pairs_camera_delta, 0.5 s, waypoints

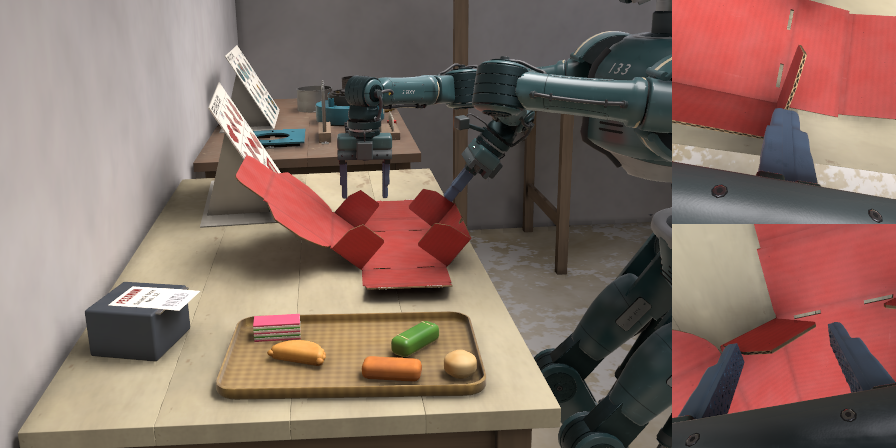R 60 -67 1730, 2 96 29, 100 -1 -2, 73. L 239 -62 1728, -59 76 25, 2 -30 95, 0. Base. Camera 538, -4 -95 -30

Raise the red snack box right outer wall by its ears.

R: position x=+36 y=-2 z=-2 rotation rx=+0.2 ry=+0.3 rz=-1.0 grip=-5 | L: position x=-34 y=-2 z=-1 rotation rx=+0.0 ry=-3.4 rz=+9.1 grip=+1 | base forward=+0 left=+0 turn_left=+0.0
